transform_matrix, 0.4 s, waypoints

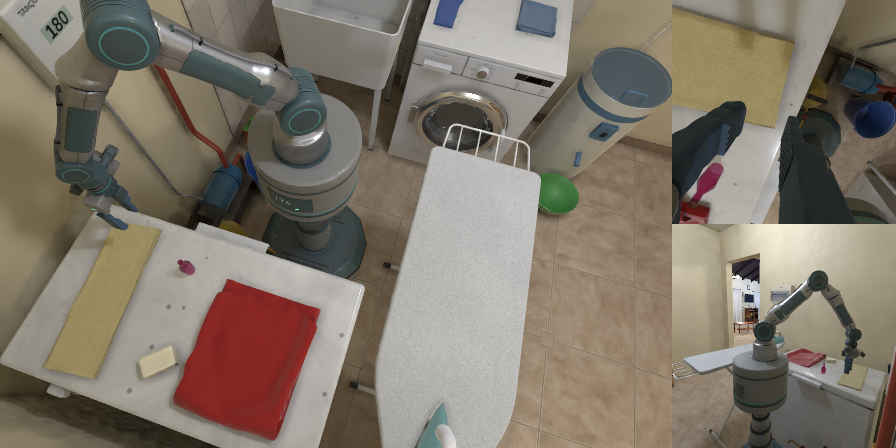R 362 -412 111, 0 2 -100, -100 -6 0, 42. Camera 620 270 1092, -38 -10 -92, -31 95 2
matrix: 0.058 -0.998 0.002 0.362 -0.998 -0.058 0.020 -0.412 -0.020 -0.003 -1.000 0.111; gripper: 0.042

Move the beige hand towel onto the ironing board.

matrix: 0.109 -0.994 0.002 0.357 -0.994 -0.109 0.008 -0.431 -0.008 -0.003 -1.000 0.100
